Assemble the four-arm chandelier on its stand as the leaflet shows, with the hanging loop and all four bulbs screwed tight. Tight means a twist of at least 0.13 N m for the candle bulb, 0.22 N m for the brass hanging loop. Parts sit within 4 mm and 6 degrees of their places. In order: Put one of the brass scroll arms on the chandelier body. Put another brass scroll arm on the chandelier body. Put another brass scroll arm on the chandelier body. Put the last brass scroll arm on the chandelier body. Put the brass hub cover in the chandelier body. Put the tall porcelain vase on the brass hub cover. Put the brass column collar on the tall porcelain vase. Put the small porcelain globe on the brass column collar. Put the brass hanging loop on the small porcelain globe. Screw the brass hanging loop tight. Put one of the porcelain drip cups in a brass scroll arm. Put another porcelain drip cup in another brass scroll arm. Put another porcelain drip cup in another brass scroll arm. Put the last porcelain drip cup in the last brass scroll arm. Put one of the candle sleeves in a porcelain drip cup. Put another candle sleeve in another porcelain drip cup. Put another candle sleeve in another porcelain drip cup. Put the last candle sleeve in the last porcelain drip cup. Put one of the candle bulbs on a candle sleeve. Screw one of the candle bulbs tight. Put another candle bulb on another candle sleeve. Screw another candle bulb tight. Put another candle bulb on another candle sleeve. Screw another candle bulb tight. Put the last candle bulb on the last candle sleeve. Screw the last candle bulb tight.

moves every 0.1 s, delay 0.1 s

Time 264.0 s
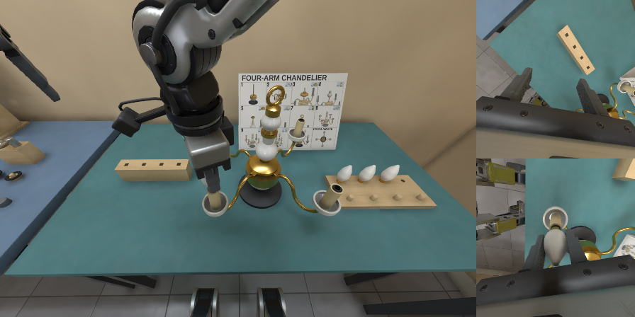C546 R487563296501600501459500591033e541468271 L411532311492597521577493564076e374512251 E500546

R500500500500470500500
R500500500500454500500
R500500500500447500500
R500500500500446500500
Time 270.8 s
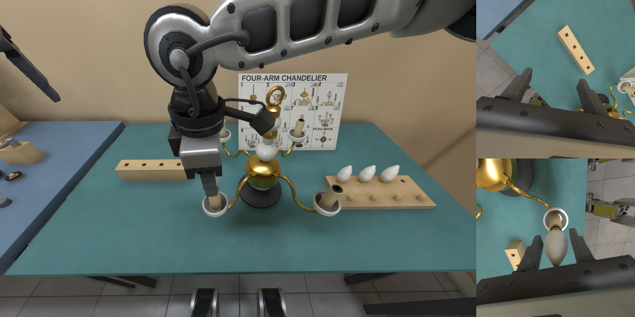C546 R487564296499600500524500403045e558495298 L411533311492597521577493564076e374512251 E500546

R500500500500445500500
R499500500500445500500
R500500500500444500500
R500500500500448500460
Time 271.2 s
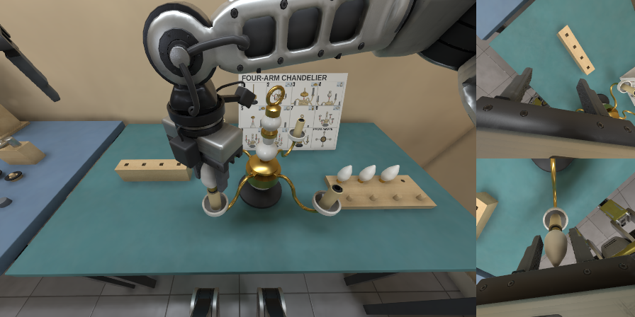C546 R486564296500600499589500454045e558501301 L411532311492597521577493564076e374512251 E500546

R500500500500470500460
R499501500500497500463
R500501500500526500500e499489496
R500501500500548500500
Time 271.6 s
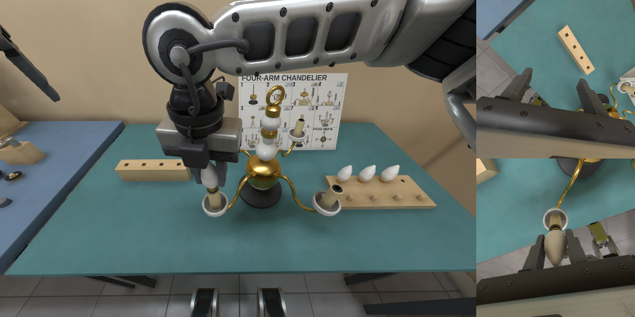C546 R486563296500600499598500481033e558505303 L411532311491597521577493564076e374512251 E500546

R500501500500556500500
R500501500500557500500
R500501500500557500500
R499501500500557500500e497483492
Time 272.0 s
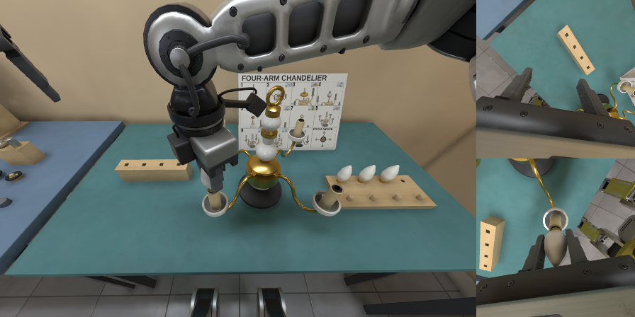C546 R487564296500600500551500414033e558499300 L411532311491597521577493564076e374512251 E500546

R499501500500557500500
R499501500500557500500
R499501500500557500500
R499501500500557500500e494481487
